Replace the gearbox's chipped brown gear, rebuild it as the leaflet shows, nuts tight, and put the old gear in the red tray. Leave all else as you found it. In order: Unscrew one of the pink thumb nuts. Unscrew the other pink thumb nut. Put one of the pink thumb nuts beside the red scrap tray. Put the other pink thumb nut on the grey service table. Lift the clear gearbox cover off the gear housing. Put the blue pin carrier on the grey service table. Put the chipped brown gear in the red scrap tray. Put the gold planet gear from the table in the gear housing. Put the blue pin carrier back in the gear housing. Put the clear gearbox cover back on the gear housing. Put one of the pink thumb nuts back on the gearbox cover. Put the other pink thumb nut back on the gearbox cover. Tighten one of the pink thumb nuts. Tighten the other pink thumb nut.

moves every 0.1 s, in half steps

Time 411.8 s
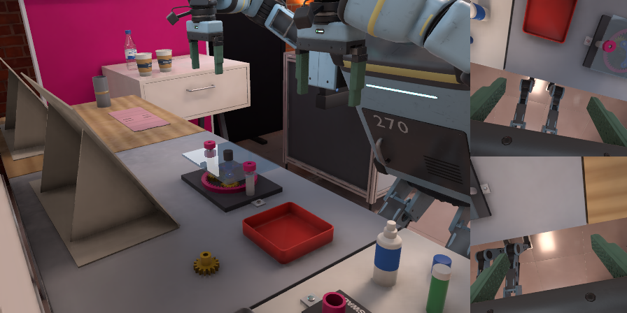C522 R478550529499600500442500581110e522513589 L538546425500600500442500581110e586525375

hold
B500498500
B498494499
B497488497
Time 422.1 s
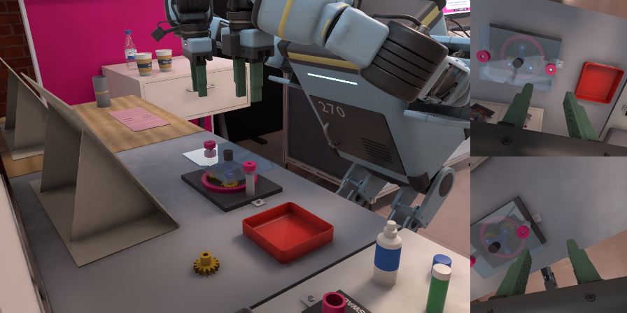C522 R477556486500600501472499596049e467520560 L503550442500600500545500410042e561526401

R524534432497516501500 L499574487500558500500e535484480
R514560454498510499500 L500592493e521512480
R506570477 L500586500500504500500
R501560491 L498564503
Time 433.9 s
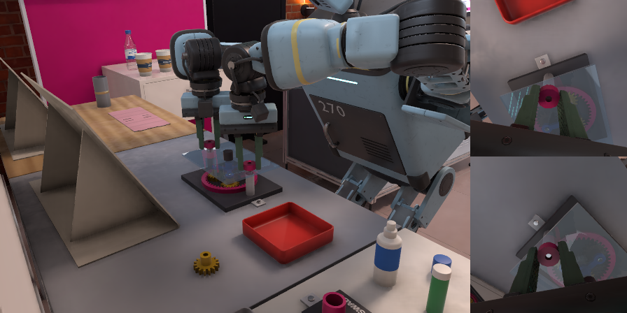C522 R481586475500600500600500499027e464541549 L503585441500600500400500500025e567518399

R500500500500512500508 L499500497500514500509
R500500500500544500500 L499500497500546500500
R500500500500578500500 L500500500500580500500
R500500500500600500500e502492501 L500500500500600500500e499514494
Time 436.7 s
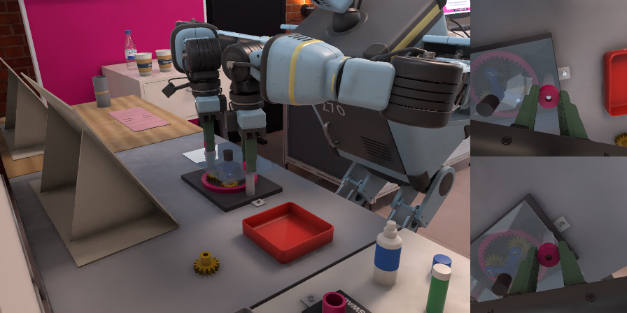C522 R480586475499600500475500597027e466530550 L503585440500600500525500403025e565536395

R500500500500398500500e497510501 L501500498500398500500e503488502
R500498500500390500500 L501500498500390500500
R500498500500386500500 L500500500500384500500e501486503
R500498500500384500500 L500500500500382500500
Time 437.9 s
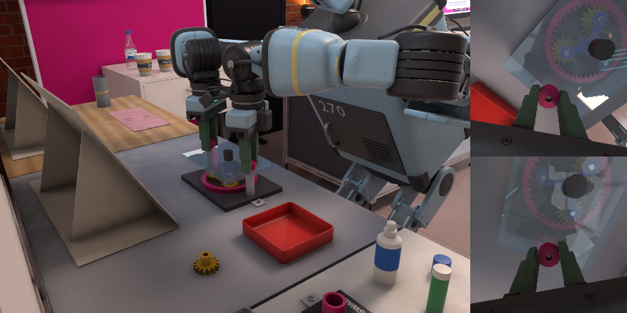C522 R481586474501600500468500405027e465538550 L503585440500600500532500595025e566528396

R498498499500388500500 L501500498500388500500e502482504
R498498499500388500500 L501500498500388500500
R498498499500388500500e500504500 L501502498500386500500e504482505
R498500499500388500500 L501502498500388500500
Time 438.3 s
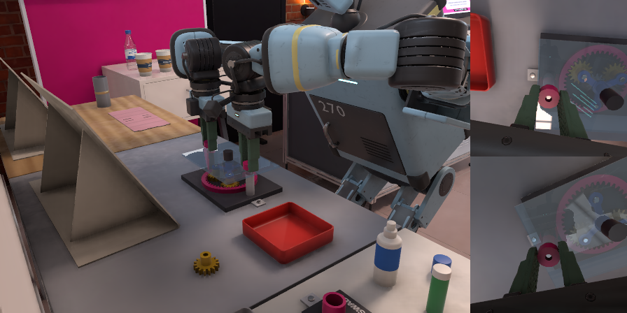C522 R481586475501600500550500414027e465539550 L503585440500600500449500586025e567524397

R498500499500388500500 L501502498500388500500e504482505
R498500499500388500500 L501502498500388500500
R498500499500394500500e500502500 L501502498500394500500e503480507
R499500497500404500500 L501502498500404500500
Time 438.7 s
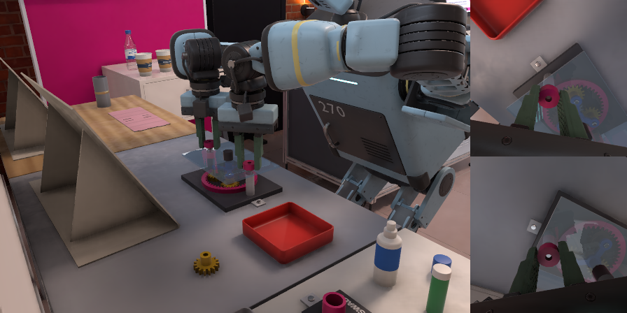C522 R481586475500600501597500478027e464541549 L503585441500600500402500522025e567520398

R499500497500434500500 L501502498500434500500
R499500497498472499500 L501502498500470500500
hold
R501500498500500500500
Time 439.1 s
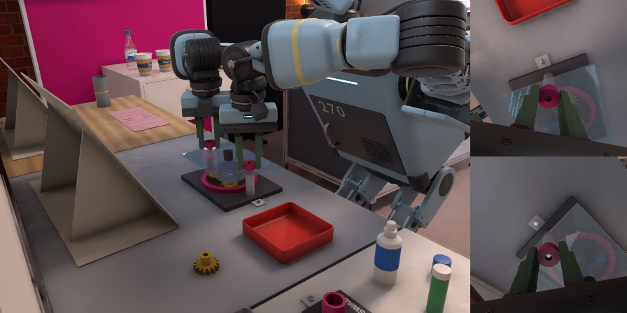C522 R481586475500600501600500499027e464542549 L503585441500600500400500500025e567519399

R501500498500500500514 L501502498500502500515
R501500498500502500507 L501502498500504500509
R500498500500504500500 L501502498500506500500
R500500500500530500500 L500500500500530500500
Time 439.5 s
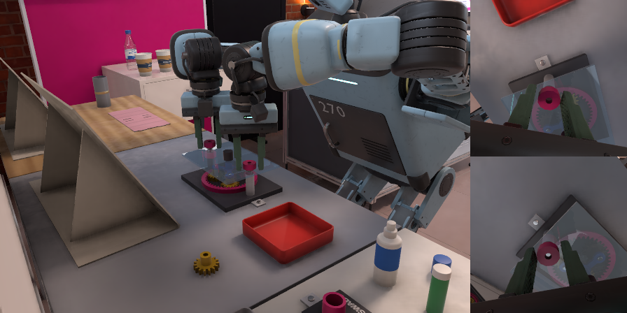C522 R481585475500600501600500495034e464542549 L504585440500600500400500505034e567519399

R500500500500568500500e501492503 L499498502500566500500e499508497
R500500500500594500500 L500500500500594500500
R500500500500606500500 L498500499500606500500e497516493
R500502500500610500500 L498500499500610500500
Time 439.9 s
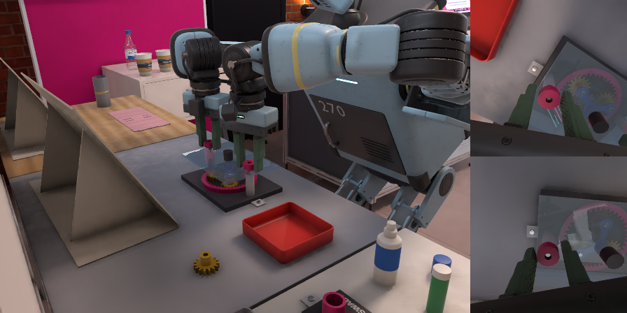C522 R481585474501600500571500430034e465540549 L503585440500600500428500569034e567522397

R500500500500612500500 L499500502500612500500
R500502500500612500500e501494503 L500502500500612500500e498516496
R500500500500612500500 L500498500500612500500
R500500500500612500500e501490503 L500498500500612500500
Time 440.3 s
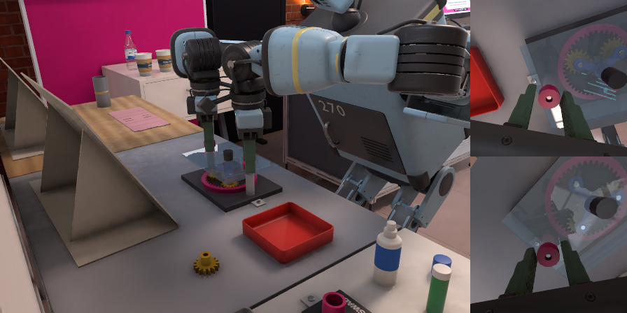C522 R481586474500600500494500400034e465539550 L503585440500600500505500600034e567526396

R500500500500612500500 L500500500500612500500
R500500500501612498500e501488503 L500502500500612500500e497514498
R500500500501612498500 L500502500500612500500
R500498500500612500500 L499500502500612500500e498510499
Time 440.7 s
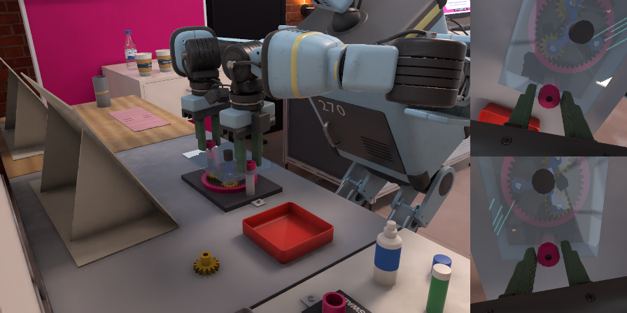C522 R481585474500600499421500439034e465536550 L503585440500600500579500561034e566530395

R500500500500614500500e501492503 L500500500500614500500
R499500502500616500500 L500498500500616500500
R500498500500618500500e502484504 L500498500499618502500
R502502501501618498500 L500502500499618502500e499516497
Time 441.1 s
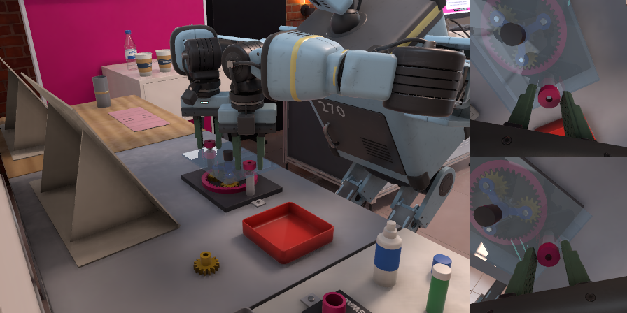C522 R480586475500600499403500523034e465534550 L503585440500600500597500477034e566533395

R500498500500618500500 L500500500500618500500
R500498500500618500500e502484501 L500500500500618500500e500508500
R500500500500616500500 L500502500500618500500
R500500500500612500500 L500502500500612500500
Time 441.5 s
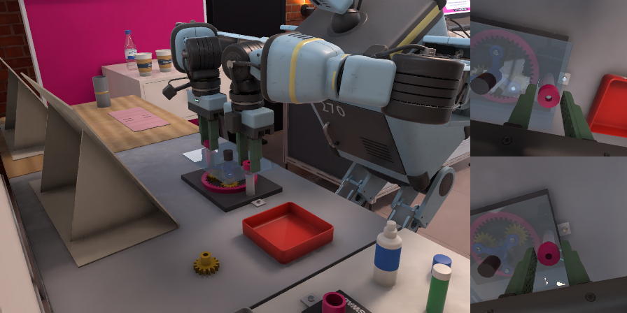C522 R480585475499600500457500590034e466531550 L503585440500600500543500410034e565535395

R500502500501594498500e502490501 L500502500500594500500e498508499
R500500500500570500480 L500498500500570500480
R500500500500540500500 L500500500500540500500
R500500500500508500500 L500502500500508500500
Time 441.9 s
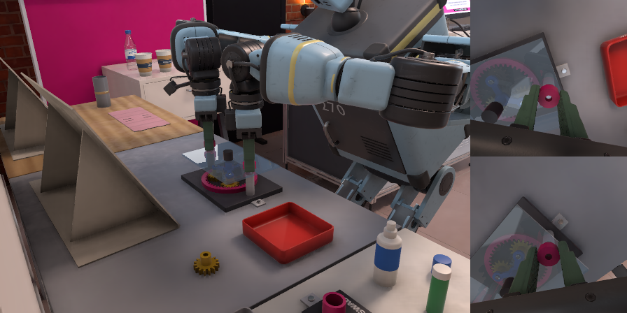C522 R480585475500600500499500600027e466530550 L503585441500600500501500400025e565536395

R500500500500464500500 L501502498500464500500
R500500500500426500500e499508502 L501502498500424500500e501492498
R500500500500402500500 L501502498500402500500
R500500500500392500500e497512501 L500502500500392500500
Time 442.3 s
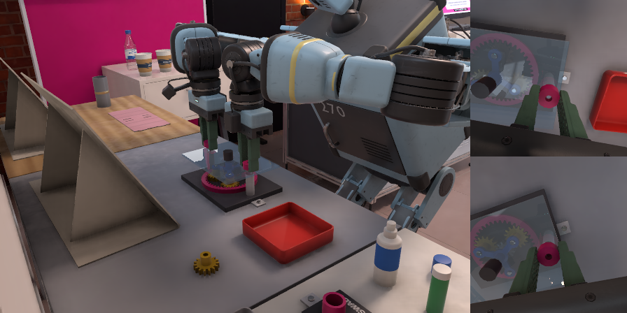C522 R480585475500600500444500583027e466531550 L503585440500600500556500417025e565535395

R500500500500386500500 L501502498500386500500
R500500500500384500500e498512499 L501502498500382500500e502488501
R500500500500382500500 L500502500500382500500
R500502500500382500500e498510499 L500502500500382500500e499484504
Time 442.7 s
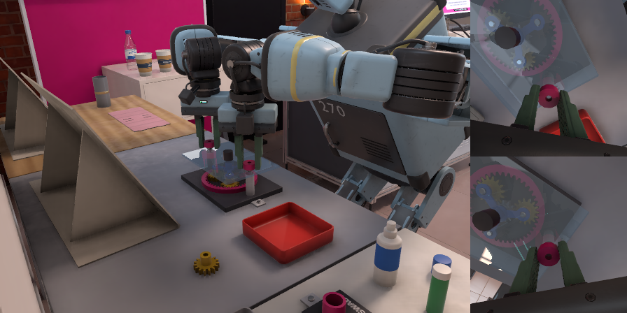C522 R480585475500600500400500509027e465534550 L503585440500600500600500491025e566533395

R500502500500384500500 L500502500500384500500
R500502500500386500500 L500502500500386500500
R500502500500388500500e498508499 L500502500500388500500e503484502
R500502500500388500500 L500500500500388500500
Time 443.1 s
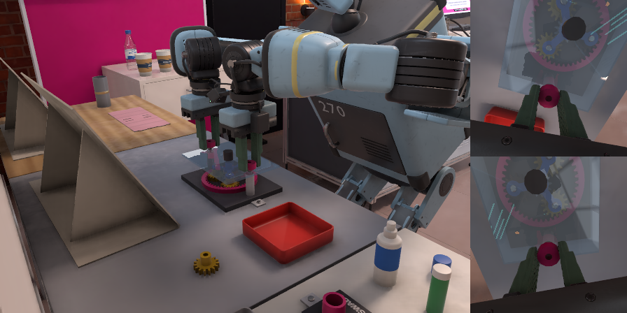C522 R481585474500600499429500430027e465536550 L503584440500600500571500570025e566530395

R500502500500388500500 L500502500500388500500e502484504
R500502500500388500500e499508502 L500502500500388500500
R500500500500388500500 L500502500500388500500
R500500500500388500500 L500502500500388500500
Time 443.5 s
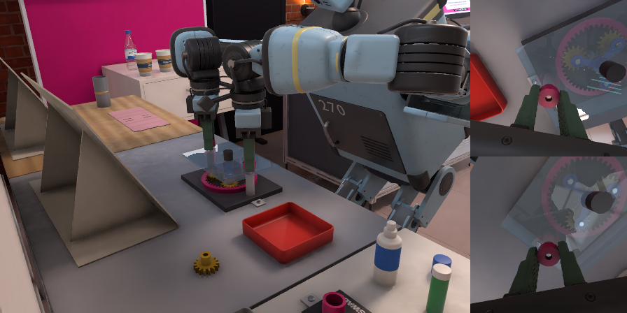C522 R481585474500600500495500400027e465538550 L504584440500600500504500600025e567526396

R500500500498388499500e500508500 L500500500500388500500e501486506
R500500500500388500500 L500500500500388500500
R500500500500388500500 L500500500500388500500e503482507
R500500500498388499500e499506502 L500500500500388500500
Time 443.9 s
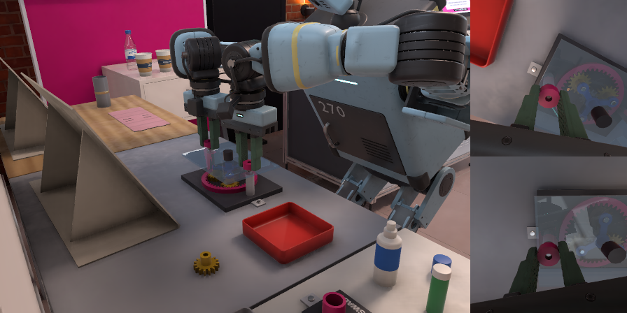C522 R481585475501600500572500431027e464540549 L504584441500600500428500569025e567522397

R500500500500392500500 L498500499500392500500
R500500500500402500500 L499500497500402500500
R500500500498426499500 L499502497500426500500
R500500500500464500500 L501502498500464500500e502490504
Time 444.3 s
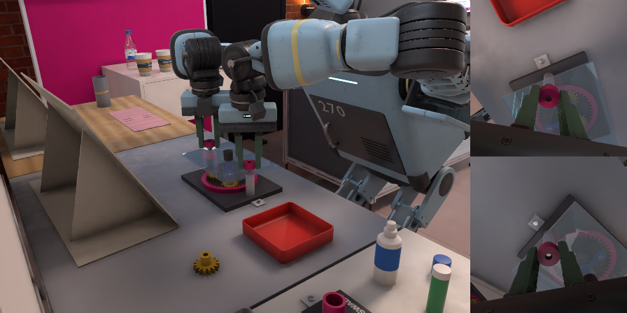C522 R481585475500600500600500498027e464542549 L503584441500600500400500502025e567519399

R500500500500490500500e499494504 L501502498500490500500
hold
hold
R500500500500504500514 L501502498500504500514
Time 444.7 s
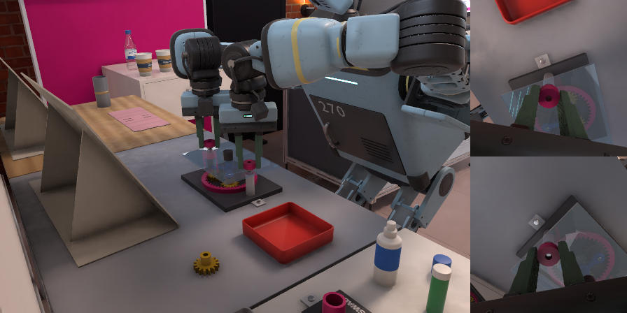C522 R481585475500600500600500499027e464541549 L503584441500600500400500500028e567518399

R500500500500512500507 L499502497500512500509
R500500500500544500500 L498500499500546500500
R500500500500580500500 L500498500500580500500
R500500500500600500500e501492503 L500500500500600500500e500516493
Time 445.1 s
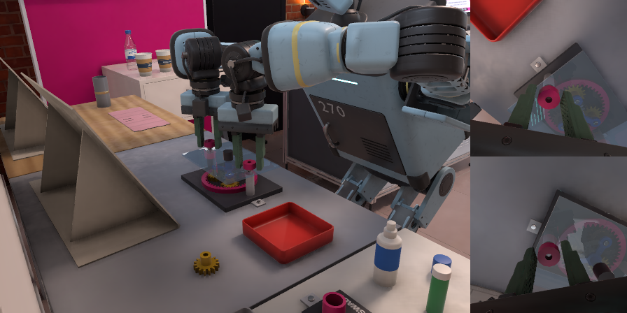C522 R481585475500600500590500457034e464541549 L503585440500600500409500542034e567521398

R500500500500608500500 L500500500500608500500
R499500502500612500500 L502500501500612500500e499516494
R499502502501612498500e501490503 L499500502500612500500
R500500500500612500500 L499500502500612500500
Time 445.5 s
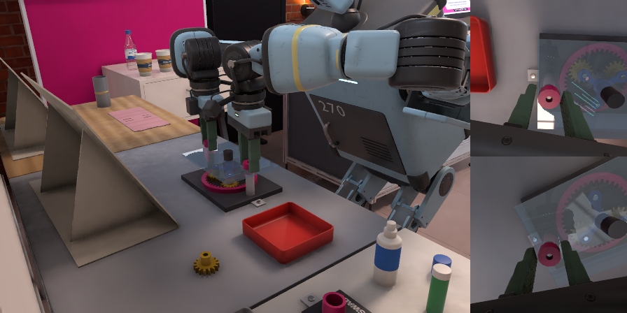C522 R481585475501600500528500404034e465539550 L503584440500600500472500596034e567524397

R501500498500612500500 L499500502500612500500
R501502498500612500500e500492500 L500502500500612500500e498518496
R500500500500612500500 L500500500500612500500
R499498502500612500500 L500498500500612500500e496512499
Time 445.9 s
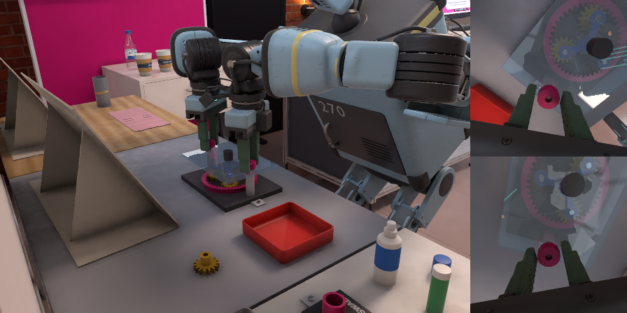C522 R481585474500600499446500416034e465538550 L503585440500600500554500584034e566528396

R500498500500612500500 L501500498500612500500
R500500500501612498500e503488499 L500502500500612500500
R500500500501614498500 L500502500500614500500
R500500500500616500500 L500500500500616500500e498510499
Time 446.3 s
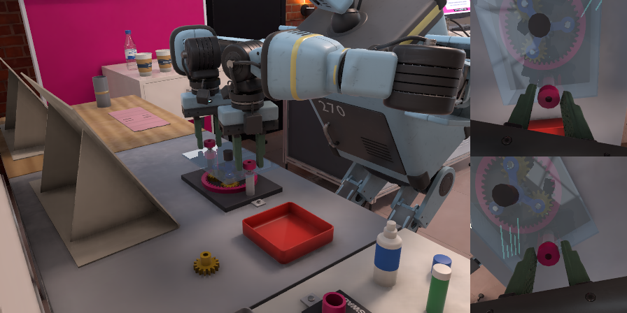C522 R480585475500600500401500487034e465535550 L503585440500600500599500513034e566532395

R500500500500614500500e503486499 L500500500499614502500
R500500500500612500500 L500498500499612502500
R500498500500612500500 L500500500500612500500e498510499
R502502501500612500500 L498502499500612500500
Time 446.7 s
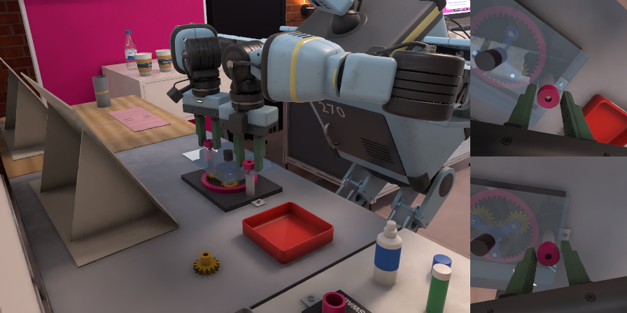C522 R480585475500600500425500567034e465533550 L503585440500600500575500434034e565534395

R500500500500612500500e502484504 L499500502500612500500
R500500500500606500500 L500500500500606500500
R501500498500590500500 L500500500500590500500
R501502498500566500480 L501502498500566500480
